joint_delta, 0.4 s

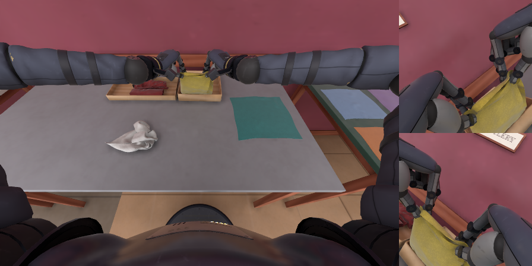R joints 108 36 -113 105 21 -35 96, 643 -30 226, 48 33 -81, 76 32 57, 0, tips 15 36 125, 24 49 125, 6 49 124, -10 43 56, -22 41 51. L joints 113 41 -120 107 18 -29 101, 642 72 225, 48 -33 -82, -76 32 -57, 1, tips 16 -34 125, 25 -50 126, 7 -49 126, -10 -43 56, -22 -42 51. Torso joints 621. Base. Head 0 54. Camera 116 0 523, 59 0 -81, 0 -100 0

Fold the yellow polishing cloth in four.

R502503501506498498500500t501514495i499495498m500497498r500500500l501499501 L503503500506499498499499t501485495i497507498m499506497r500500500l500500500 B499500500
